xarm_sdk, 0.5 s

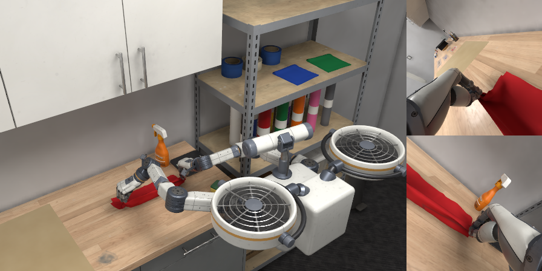R 500 191 983, 25 2 -97, 97 8 25, 0, tips 14 42 125, 18 49 125, 4 50 125, -10 43 56, -22 42 51. L 503 499 995, 6 13 -99, -34 -93 -14, 0, tips 16 -44 124, 27 -48 125, 6 -44 122, -10 -43 56, -22 -42 51. Camera -921 1076 2326, 68 -48 -55, -58 -81 0
right.set_servo_cartesian([500.0, 190.7, 982.8, 165.6, 0.0, 94.7])
right.set_gripper_position(0)
right.move_thumb(13.9, 41.7, 124.7)
right.move_index(17.7, 49.2, 124.9)
right.move_middle(3.7, 49.7, 124.8)
right.move_ring(-10.0, 43.0, 55.7)
right.move_little(-22.0, 41.9, 50.6)
left.set_servo_cartesian([502.7, 499.4, 994.6, -172.0, -0.6, -20.5])
left.set_gripper_position(0)
left.move_thumb(15.7, -44.1, 124.1)
left.move_index(26.8, -48.0, 124.9)
left.move_middle(6.0, -43.9, 122.2)
left.move_ring(-9.9, -42.6, 55.6)
left.move_little(-21.9, -42.0, 50.7)

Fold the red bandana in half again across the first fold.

right.set_servo_cartesian([443.8, 193.5, 948.0, 177.9, -0.2, 90.6])
right.set_gripper_position(1)
right.move_thumb(18.5, 71.5, 110.6)
right.move_index(19.7, 36.4, 119.6)
right.move_middle(5.1, 37.4, 117.7)
right.move_ring(-10.4, 42.6, 55.8)
right.move_little(-21.4, 41.2, 51.0)
left.set_servo_cartesian([437.3, 502.1, 948.8, -180.3, -0.4, -14.5])
left.move_thumb(18.3, -71.8, 109.9)
left.move_index(18.5, -33.9, 118.9)
left.move_middle(4.8, -37.1, 117.5)
left.move_ring(-10.0, -42.8, 55.4)
left.move_little(-21.5, -42.1, 50.6)
